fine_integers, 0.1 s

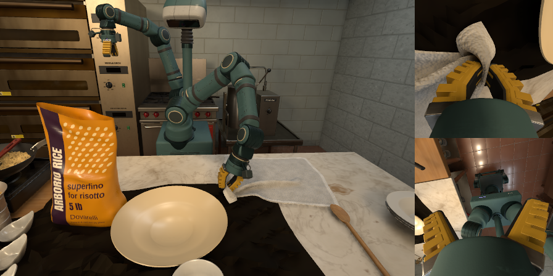R 390 48 448, 0 0 -100, 0 -100 0, 87. L -122 617 43, 37 -1 -93, 93 0 37, 4. Camera 5 1302 490, -8 -93 -36, -100 8 2
38980,4834,44849,-31411,-1,2,8701,-12233,61669,4293,20186,20112,3756,446

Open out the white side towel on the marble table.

39023,4812,44827,-31415,0,2,8699,-11968,62054,3174,20071,20163,3868,549
